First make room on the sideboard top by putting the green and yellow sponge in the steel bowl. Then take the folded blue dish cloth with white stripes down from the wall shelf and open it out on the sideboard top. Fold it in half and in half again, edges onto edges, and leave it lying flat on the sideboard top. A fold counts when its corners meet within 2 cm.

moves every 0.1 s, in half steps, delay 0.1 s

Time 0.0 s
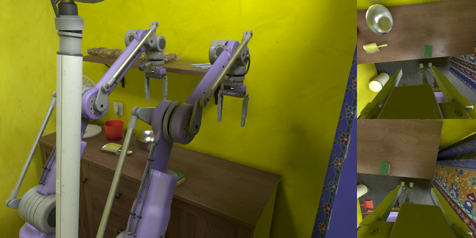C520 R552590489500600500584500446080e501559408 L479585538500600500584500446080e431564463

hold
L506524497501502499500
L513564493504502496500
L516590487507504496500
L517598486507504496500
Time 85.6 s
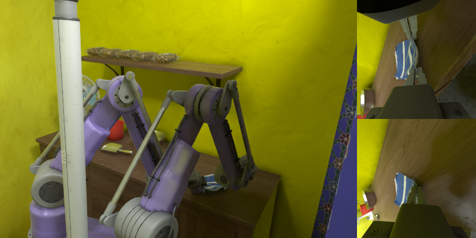C520 R556672507487577563513564424011e522552423 L532672501532569564513564424008e462552449

R501502493 L500502494
R503496492500500500507 L503496492500500500518
R504484482 L506484480
R507472473500496500500 L506472472499500499521
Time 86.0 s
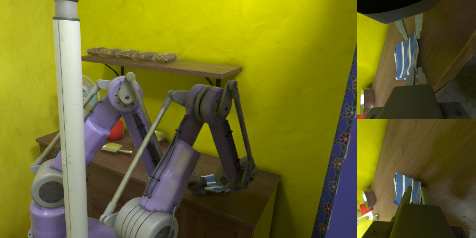C520 R557671505487577563513564424026e521551421 L532672499532569564513564424008e461551448

R507464482503476492500 L504464484493500499500
R506464500507454482500 L504464504487498499500
R504468521508438475500 L504470524482498499500
R506474531510428470503 L504474538476498499500
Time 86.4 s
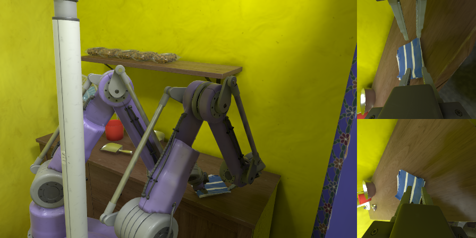C520 R558664503479576561537564432026e521549418 L533664497532573560514559420029e453545447

R507478535511422469500 L506478542476498499500
R509484534511422469500 L506486542477498497500
R511492531511424469497 L510494544477498497500
R514498531511424469490 L516502547476498499503
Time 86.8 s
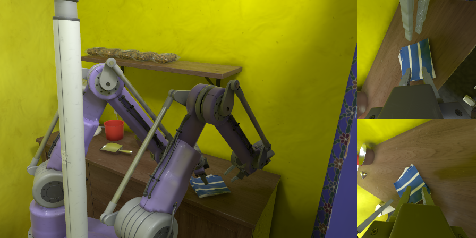C520 R560660510464579550580554472029e524554423 L534660507533583546516543411029e447543451

R519506530510422467500 L520512548476496499500
R521510530510422467492 L521518549476496499500
R524510530511424469500 L521518549477498497500
R526510531511424469496 L521518549477498497500
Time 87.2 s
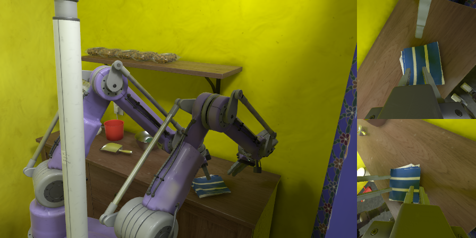C520 R564661517459585533590533528014e528562431 L539663517533590530519525405032e451548459

R527512530511424469500 L521518549477498500500
R527512530511424469500 L523518548477498500500
R528512531511424469500 L523518548477498497503
R526512528510428470500 L520516545477498497500
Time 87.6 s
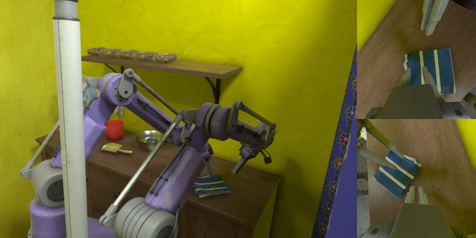C520 R570663523465592518564510576010e530572439 L544667528533593515520508402032e456556469

R516508518506456480500 L511510528487498499500
R506502506504486493503
R500498497501498499503 L500500497500500500500
R500498497500500500503
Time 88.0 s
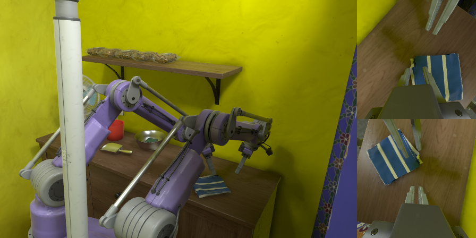C520 R573664526471595513541500591010e530575441 L546669533534594507521500402035e457560472

R499500501500500500495
L499500501
hold
hold
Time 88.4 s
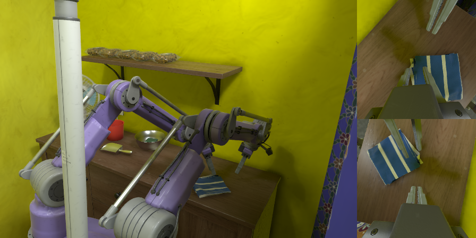C520 R573664526471595512541501591006e530575441 L546669533534594507521500402035e457560472

hold
hold
L497518497496500510500
L494534494492498517500
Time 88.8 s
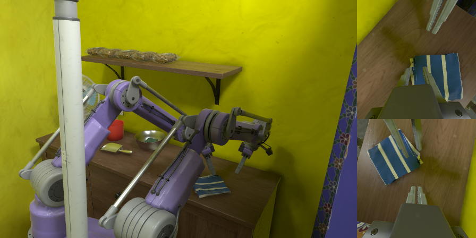C520 R573664526471595512541500591006e530575441 L545670533531595506521499402035e458561473

L499532496496500513500
L500522497499500504500
L499516499
R500500500 L499514501
